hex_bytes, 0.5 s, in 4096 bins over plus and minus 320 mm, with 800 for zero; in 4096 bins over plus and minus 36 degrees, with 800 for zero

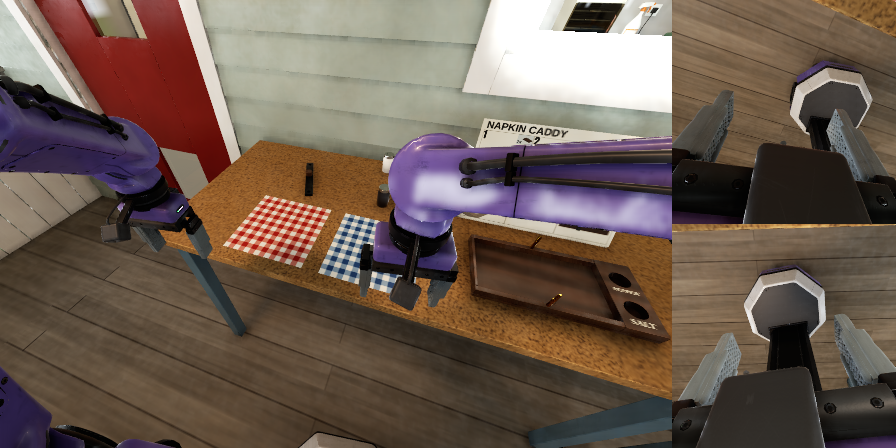R 97 354 212, 0 100 0, 99 0 -17, 94. L -310 392 334, 0 100 0, 99 0 -17, 94. Base. Camera 574, 0 70 71, 100 0 0

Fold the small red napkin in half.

800800800800800800000800800800800800800000B388329A1
